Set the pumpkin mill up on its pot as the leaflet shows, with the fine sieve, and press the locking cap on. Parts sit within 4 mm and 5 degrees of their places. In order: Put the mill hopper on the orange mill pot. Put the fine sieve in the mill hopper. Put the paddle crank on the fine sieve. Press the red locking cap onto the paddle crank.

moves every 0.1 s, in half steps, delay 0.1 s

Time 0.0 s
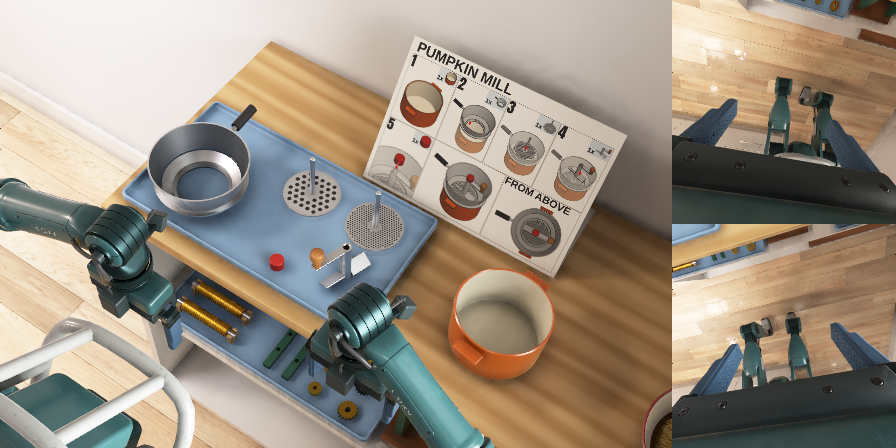C555 R511787375498600500583502445110e554764323 L439783403501600499583499444110e376757433

hold
B504501500
B516503500
B531506500
B544509501
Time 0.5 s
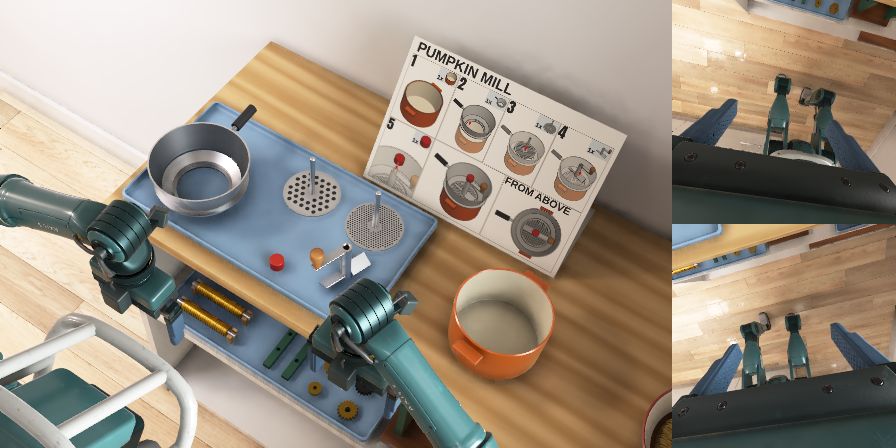C555 R512786379498600501583502445110e555764325 L440783406501600499583499444110e377757436

B553512501
B556512501
B555512500
B549510500
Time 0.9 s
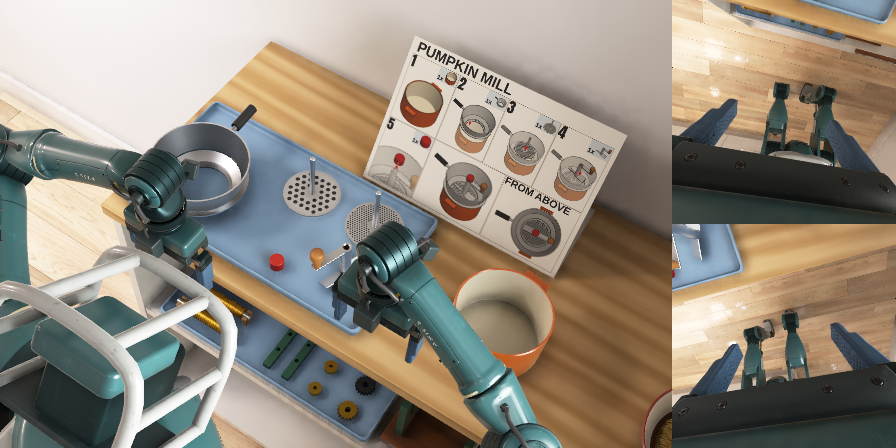C555 R521787401498600500583502445110e563764346 L449783429501600499583499444110e385757456

B538508500
B524505501
hold
hold
